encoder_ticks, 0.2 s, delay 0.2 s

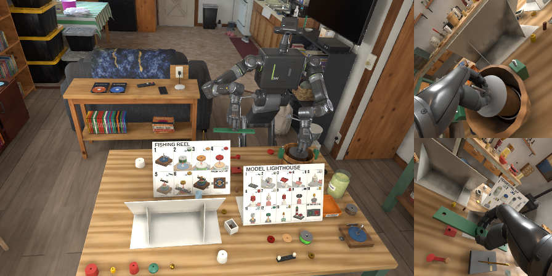R joints 37 57 -20 106 45 -85 34, 503 -398 287, 5 -2 -100, 98 -20 5, 20, tips 15 27 124, 24 61 126, 7 64 125, -10 43 56, -22 42 51. L joints 52 7 -53 79 18 -77 40, 579 -12 176, 5 0 -100, -98 18 -5, 19, tips 14 -29 125, 24 -64 125, 7 -63 126, -10 -43 56, -22 -41 51. Torso joints 381. Base. Camera 1797 -750 1161, -80 12 -58, 11 99 6
2474,2701,1822,3259,2560,1085,2437,20,15,27,124,24,61,126,7,64,125,-10,43,56,-22,42,51,2642,2126,1446,2947,2256,1176,2508,19,14,-29,125,24,-64,125,7,-63,126,-10,-43,56,-22,-41,51,381,0,0,2048

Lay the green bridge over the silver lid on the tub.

2475,2701,1823,3259,2561,1084,2437,6,18,45,119,23,52,123,6,55,122,-10,43,56,-22,42,50,2642,2127,1446,2951,2255,1173,2509,30,14,-22,125,24,-69,125,6,-70,126,-10,-43,57,-21,-41,51,381,0,0,2048
